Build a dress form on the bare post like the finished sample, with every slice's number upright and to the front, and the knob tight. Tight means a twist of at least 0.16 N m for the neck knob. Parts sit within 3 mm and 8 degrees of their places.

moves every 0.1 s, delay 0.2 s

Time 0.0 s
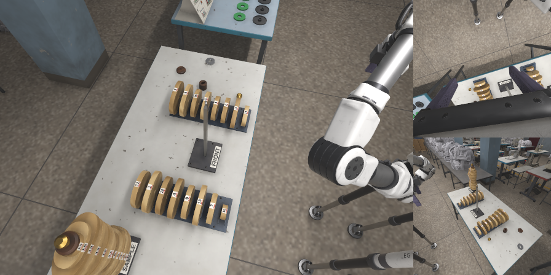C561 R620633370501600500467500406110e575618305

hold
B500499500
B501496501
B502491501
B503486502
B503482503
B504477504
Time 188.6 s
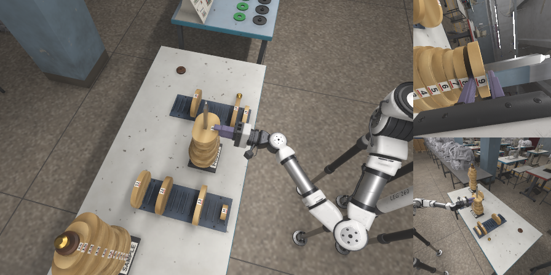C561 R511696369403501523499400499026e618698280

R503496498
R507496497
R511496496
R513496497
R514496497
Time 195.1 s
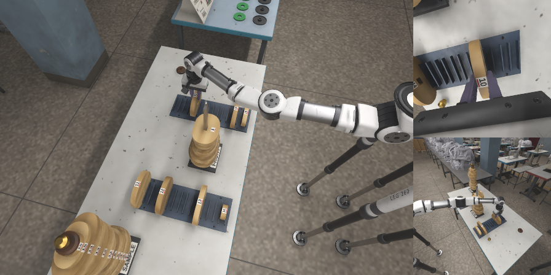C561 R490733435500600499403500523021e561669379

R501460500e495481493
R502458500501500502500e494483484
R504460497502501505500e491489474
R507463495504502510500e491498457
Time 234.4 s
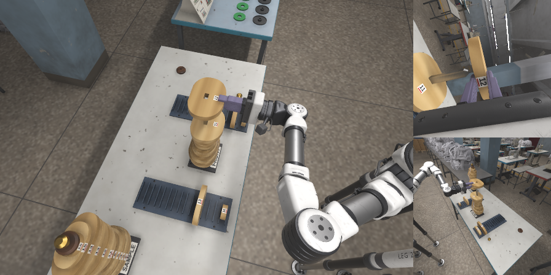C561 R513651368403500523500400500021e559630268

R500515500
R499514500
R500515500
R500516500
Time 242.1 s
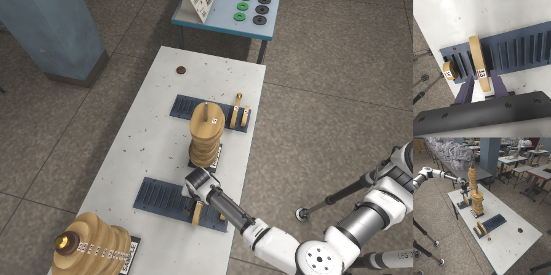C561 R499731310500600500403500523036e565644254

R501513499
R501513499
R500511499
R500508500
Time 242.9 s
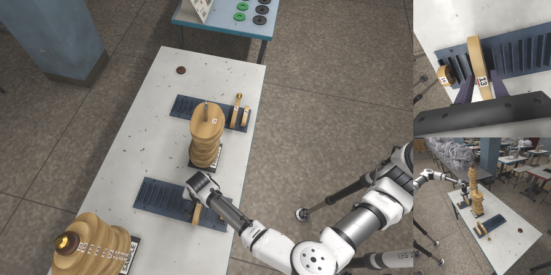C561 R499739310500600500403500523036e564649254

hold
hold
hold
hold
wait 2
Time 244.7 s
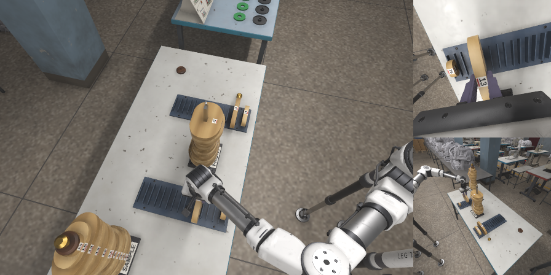C561 R499723310497600500403497522021e567640252

R501469503503497518500
R501470504504496518500
R502469504504496518500e522478487
R501469505503496519500e520481489
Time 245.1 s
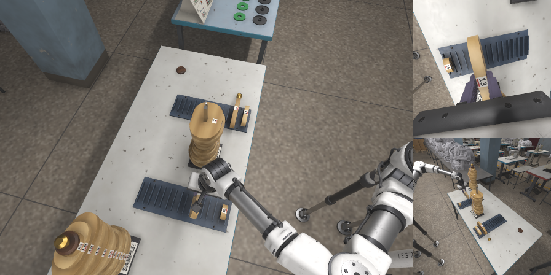C561 R499709311476597502405476518021e574630246

R501469506503497519500e517493488
R501469507503497519500e515506485
R502468507503497519500
R503468510503497519500
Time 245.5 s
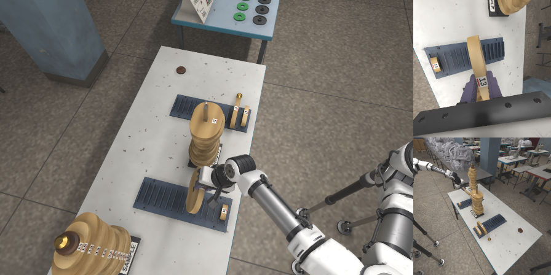C561 R500697313451587504414451512021e582624241

R502467513503498519500
R502467515503498519500
R502466517503498519500
R503465519502498519500
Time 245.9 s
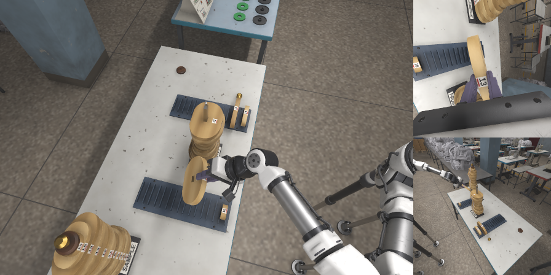C561 R500685316432573505427432507021e587625237

R503465521502499519500e491499507
R503466524502499519500e487498510
R504465527502500520500e483498515
R504465529501500520500e480498518
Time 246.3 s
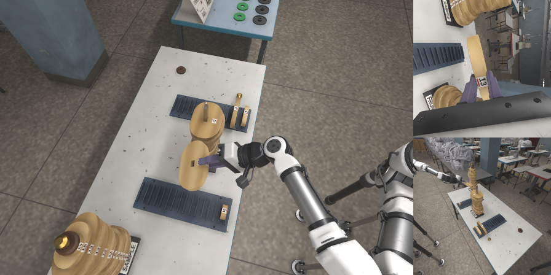C561 R501671323415553505447415503021e585626238

R504464530501500519500e478497522
R505466533502501518500e477496525
R507469537502502518500e475496529
R508479538502503515500e475499530
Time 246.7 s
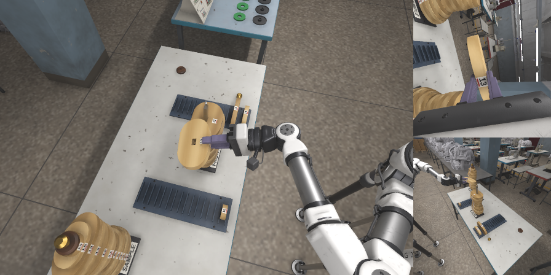C561 R503655336403525505475403501021e577625245

R508488537501505511500e479500527
R508497536501506507500e481503525
R509503536500507504500e483504524
R510506535500507502500e484506523
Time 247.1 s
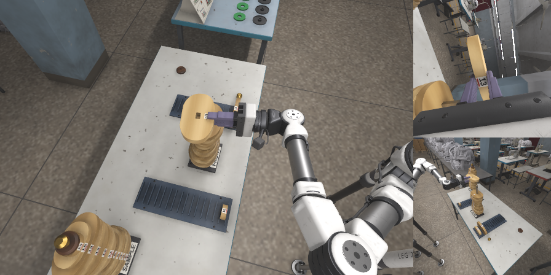C561 R505646349401506508494400499021e567624257

R509508532500507502500e486507520
R507506525500506502500e490505516
R504504517500504501500e494502511
R502501508
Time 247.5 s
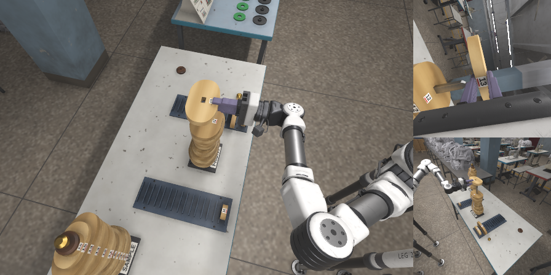C561 R509648365402501519499400500021e561626266

hold
hold
hold
R500500500
hold
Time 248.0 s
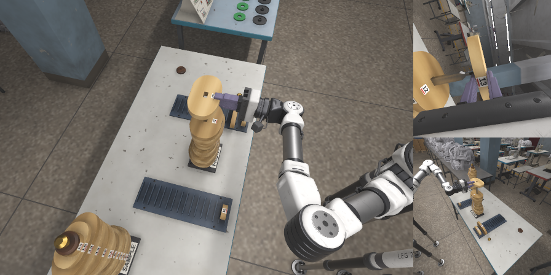C561 R510649369403500522500400500021e559626269

R499500500
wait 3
R501503499
R502507499
R502511499500501500500
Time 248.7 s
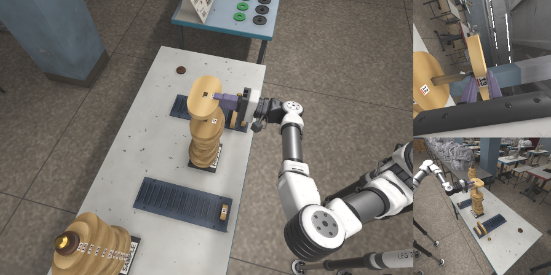C561 R509649369403500522500400500021e559626269

R502512500
R501512499
R500512500
R499513500
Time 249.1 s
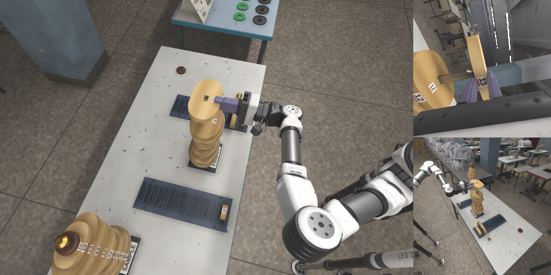C561 R510654369403500523500400500021e558629268

R500514500e497506503
R500514500e497505503
R500514500e497507504
R500519500e496511504
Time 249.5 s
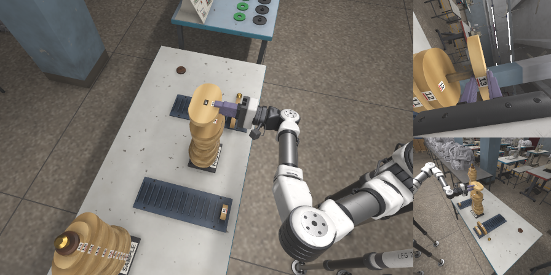C561 R510659369403500523500400500021e557632269

R500522500e495513504
R499522500e496512504
R500518500
R500514500
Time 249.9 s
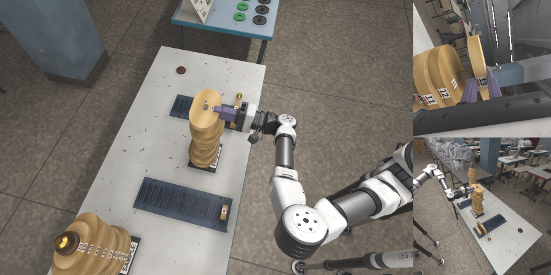C561 R510667369403500523500400500021e556636271

R500509500
R500506500
hold
hold
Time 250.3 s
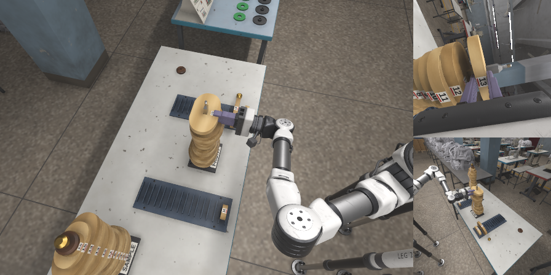C561 R510672369403500523500400500021e555639272

hold
hold
R500499500500500500515
R500499500500500500504
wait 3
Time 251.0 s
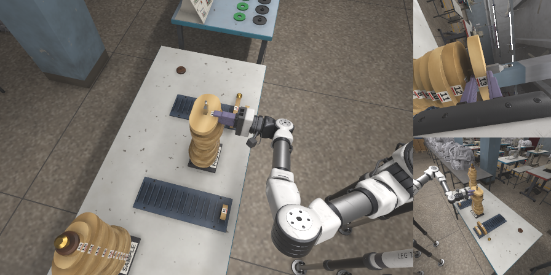C561 R510673369403501523499400500021e555640272

hold
hold
hold
R504498499
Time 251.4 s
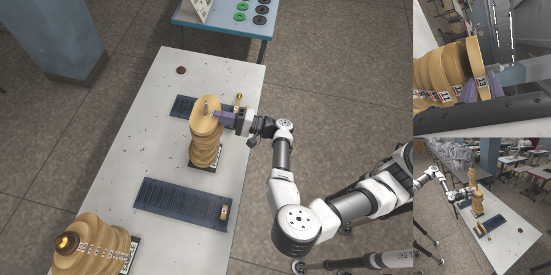C561 R510673369403501523499400500026e555640272

R507498497
R511498497
R513498496
R513498497
R513498497
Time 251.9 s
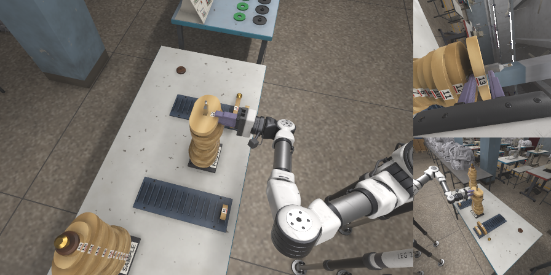C561 R512673368403501523499400500026e555640271

R513498497
R512500498500500500511e499498502
R511503503499501498500
R510505510498502495500
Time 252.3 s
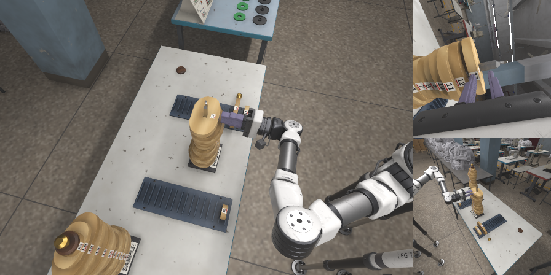C561 R517672367403500523500400500025e555640271

R510509519496503491500
R512511526495504488500
R514513532494505486500e492502523
R516514535494506484500e492501525
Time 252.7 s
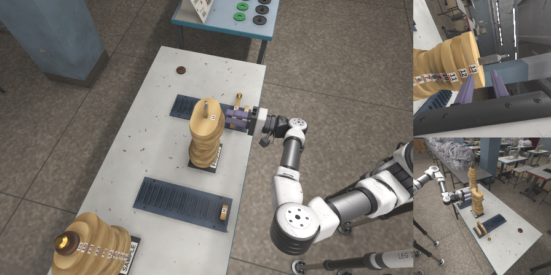C561 R521674371404507525493400502036e554640274

R518515538494506483500e491502527
R519515538493506482500e492505529
R517516538493505482500e493504532
R515517536493505482500
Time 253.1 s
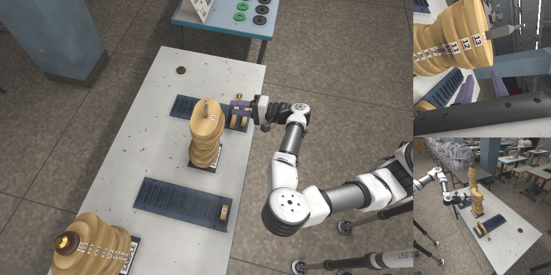C561 R527679385410529531473404511036e550641283

R514519533494503482500
R513521529494502482500
R511523526494501482500
R509523524494501482500
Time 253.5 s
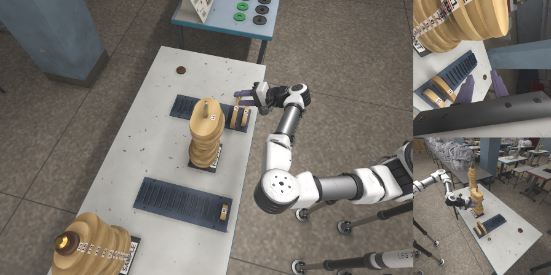C561 R532685398420551533454414521036e547644296

R507524522494500482500
R506525519493498482500
R505525517493497482500e500510525
R504525515493497482500e501509523
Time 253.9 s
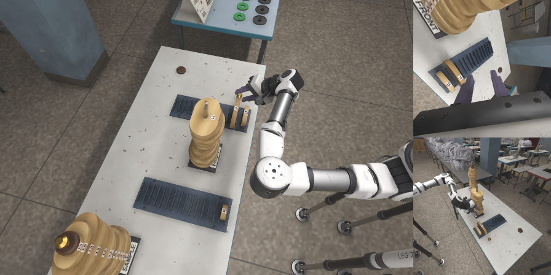C561 R537696409439574528432433528036e546649306

R502527513494496482500
R501528511494495483500
R500528511494495483500
R501528512493495483500
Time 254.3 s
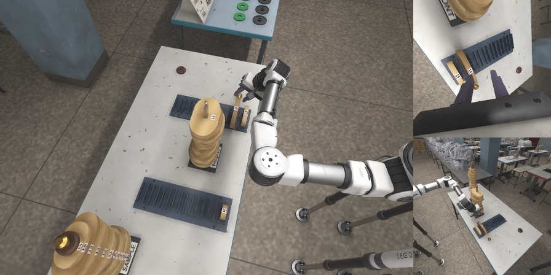C561 R538707416458589518416455530036e546654316

R501527511493495483500
R502526511494496484500e507512523
R501525509495496487500
R500524507496497490500
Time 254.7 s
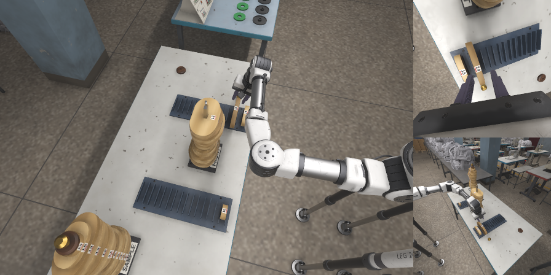C561 R538718420480598507406479526036e548662325

R500526504497498492500
R499524503499499494500
R500520502
R500514501500500499500
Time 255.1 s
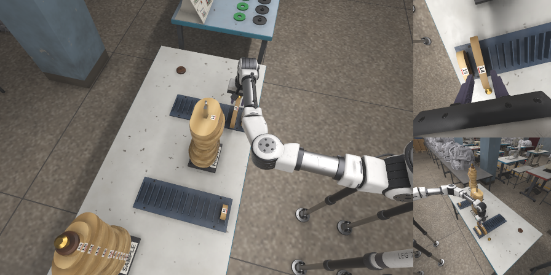C561 R539728423496600501403496523036e551667333

R499507501
R499502500
R500500500500500500500
hold
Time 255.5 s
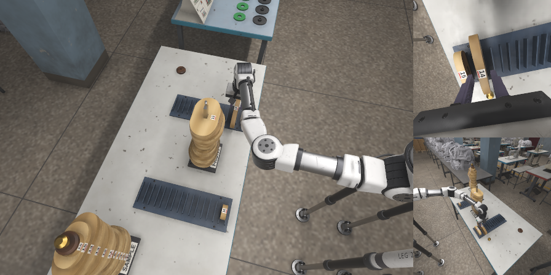C561 R538734424499600500403499523036e552670334

hold
R500503500
R500506500
R501511500
R501513501
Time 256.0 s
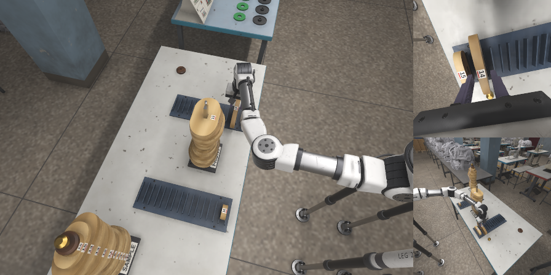C561 R538735424500600500403499523036e552670334

R501514500
R500513500
R500511500e501502501
R500509500
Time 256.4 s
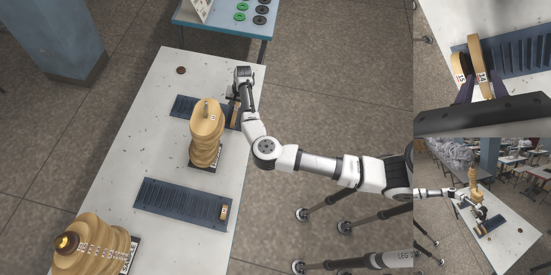C561 R539739424500600500403500523036e553673334

hold
hold
R500500500
R500500500500500500464
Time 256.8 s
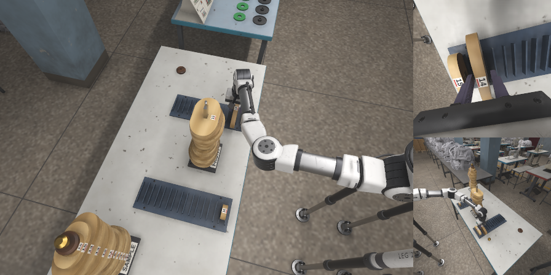C561 R539743424499600500403499523036e553674335

hold
hold
hold
hold
hold
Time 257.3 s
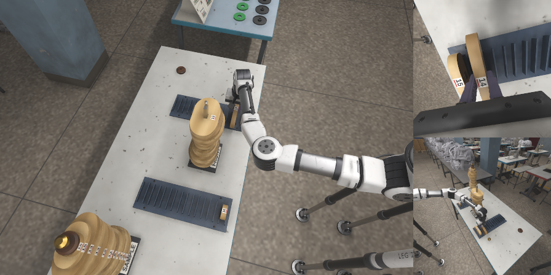C561 R539743424500600500403500523021e553674335

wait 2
R500495500
R500489500
R500478500
R500469500
R499462499
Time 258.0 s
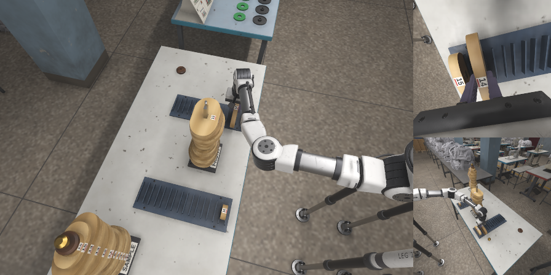C561 R539741424499600500403499523021e553673334

R500459499500500501500e495479497
R499459499502501504500e494477494
R498459500503503509500e494476491
R496462500505504513500e494478489
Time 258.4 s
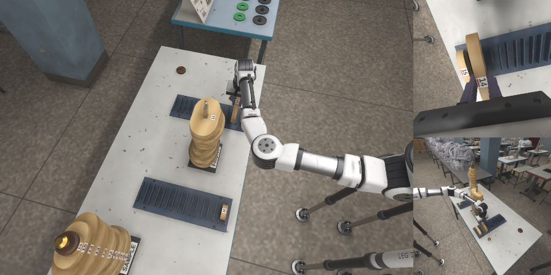C561 R539730423499600500403499523021e551667333

R496465500506504516500e494478486
R496468499507504517500e495480486
R496469499507505517500e495481485
R496468499507505517500e496481486
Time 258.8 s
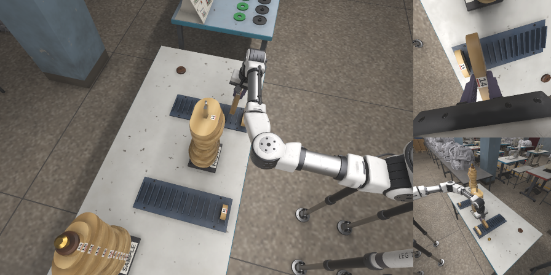C561 R538714423486599505405485526021e549658329

R496470499506504517500e497483486
R495466499507504517500e498478487
R496469497506504517500
R495467496507504518500
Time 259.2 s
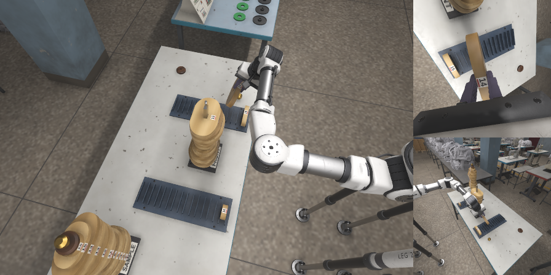C561 R536699423460590517415457529021e547650323

R493467495507504518500
R492467493507503517500
R491466490507502517500
R490465488507502518500e501482480
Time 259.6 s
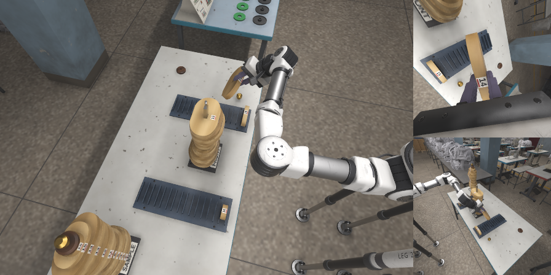C561 R533686422441576527430435529021e547643317

R488465486507501518500e501482477
R486465483508500518500e502484476
R485466480508500517500e503487474
R482466477508499518500e503489470
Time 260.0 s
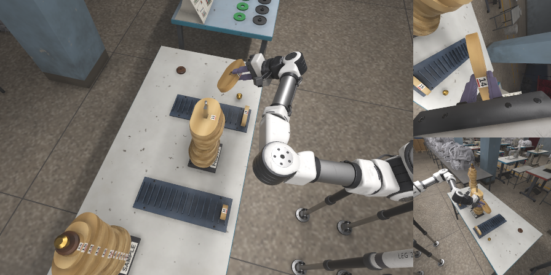C561 R530672417425556536449417524021e547636309

R480465474508499518500e504491467
R479464471509498517500e506491466
R479465469508497517500e507491467
R480470467507496515500e507495466
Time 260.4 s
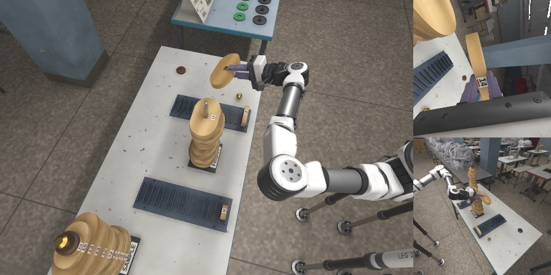C561 R523658408414532540471405514021e549632297

R481477465506496513500e508498468
R483487464505495510500e508501470
R485494464503494507500e508502474
R487500465502493505500e507503476
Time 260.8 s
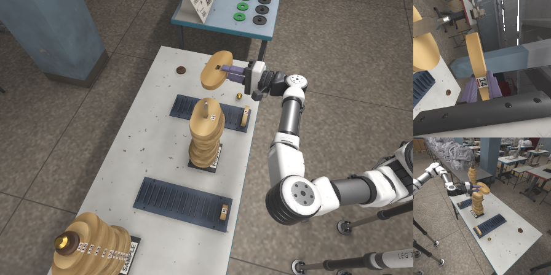C561 R516647396408512538489401505021e552629284

R487504465501493503500e508502477
R489506466501493502500
R490505468501494501500
R493504475500495501500
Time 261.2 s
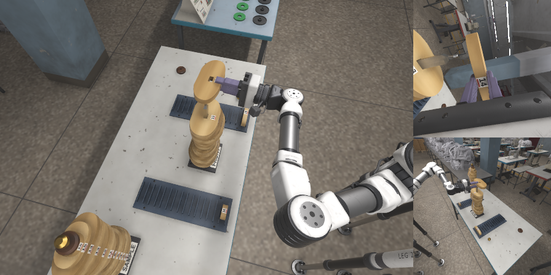C561 R510646380405501530499400500021e556630274

R496503483500496501500
R498501493
R499500498
hold
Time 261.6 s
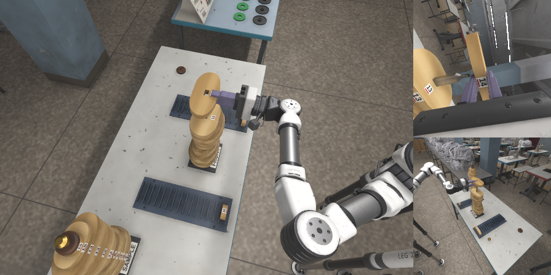C561 R507647369403500523500400500021e558632267

hold
R500503501
R500507502500501500500
R500511502e498504502
